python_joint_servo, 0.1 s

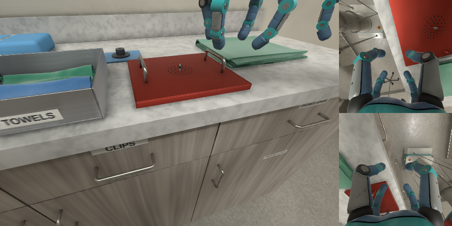R joints 74 72 -62 117 -84 92 105, 406 -286 119, 0 0 -100, -71 70 0, 60, tips 0 -37 123, 37 0 123, 0 36 123, -37 0 123. L joints 106 10 -82 73 -75 83 128, 405 -95 119, 0 0 -100, 70 71 0, 60, tips 0 37 123, 37 0 123, 0 -37 123, -37 0 123. Torso joints 482. Base. Head 0 39. Camera 161 0 166, 78 0 -63, 0 -100 0
right.servo_j([1.289, 1.264, -1.087, 2.039, -1.465, 1.598, 1.838])
right.gripper.move(0.060)
right.move_thumb(0.000, -0.037, 0.123)
right.move_index(0.037, 0.000, 0.123)
right.move_middle(0.000, 0.036, 0.123)
right.move_ring(-0.037, 0.000, 0.123)
left.servo_j([1.842, 0.176, -1.433, 1.269, -1.316, 1.446, 2.227])
left.gripper.move(0.060)
left.move_thumb(0.000, 0.037, 0.123)
left.move_index(0.037, 0.000, 0.123)
left.move_middle(0.000, -0.037, 0.123)
left.move_ring(-0.037, 0.000, 0.123)
torso.move(0.482)
base.move(0.000, 0.000, 0.000)
head.move(0.001, 0.680)

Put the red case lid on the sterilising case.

right.servo_j([1.290, 1.264, -1.086, 2.041, -1.465, 1.598, 1.840])
right.move_index(0.037, 0.000, 0.122)
right.move_ring(-0.036, 0.000, 0.123)
left.servo_j([1.842, 0.178, -1.433, 1.272, -1.316, 1.446, 2.229])
left.move_thumb(0.000, 0.036, 0.123)
left.move_index(0.037, 0.000, 0.124)
left.move_ring(-0.037, 0.000, 0.124)
base.move(0.016, -0.004, 0.114)
